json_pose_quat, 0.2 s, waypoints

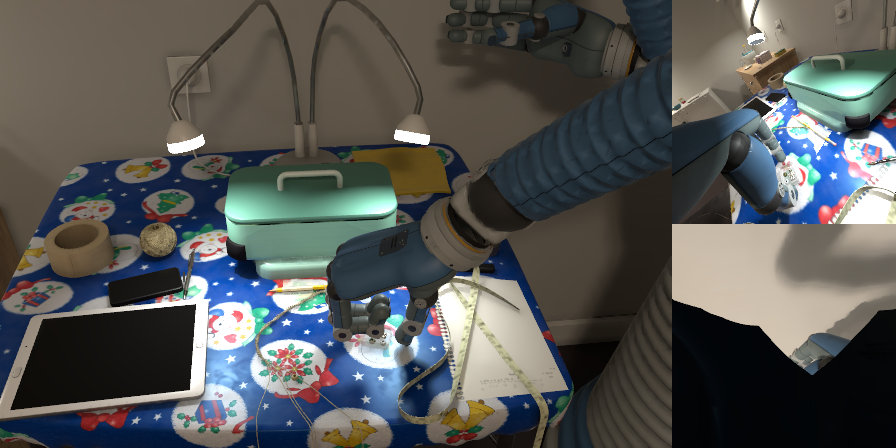R 510 -274 346, 100 3 4, 3 -100 -5, 154, tips 26 -17 196, 37 167 199, 7 168 200, -22 168 194. L 730 106 31, -1 -8 -100, -96 28 -1, 32, tips 27 -35 198, 27 -116 200, 11 -70 119, -18 -65 106. Camera 842 759 674, -7 -82 -57, -100 9 -1
{"right": {"position": [0.510, -0.274, 0.346], "rotation": [0.027, -0.694, 0.007, -0.720], "gripper": 0.154, "thumb": [0.026, -0.017, 0.196], "index": [0.037, 0.167, 0.199], "middle": [0.007, 0.168, 0.200], "ring": [-0.022, 0.168, 0.194]}, "left": {"position": [0.730, 0.106, 0.031], "rotation": [0.030, 0.598, -0.801, 0.028], "gripper": 0.032, "thumb": [0.027, -0.035, 0.198], "index": [0.027, -0.116, 0.200], "middle": [0.011, -0.070, 0.119], "ring": [-0.018, -0.065, 0.106]}}

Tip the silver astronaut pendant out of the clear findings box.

{"right": {"rotation": [0.028, -0.694, 0.006, -0.720]}, "left": {"position": [0.728, 0.105, 0.031], "rotation": [-0.046, 0.593, -0.803, -0.037], "gripper": 0.031, "thumb": [0.026, -0.035, 0.198], "middle": [0.010, -0.070, 0.119]}}
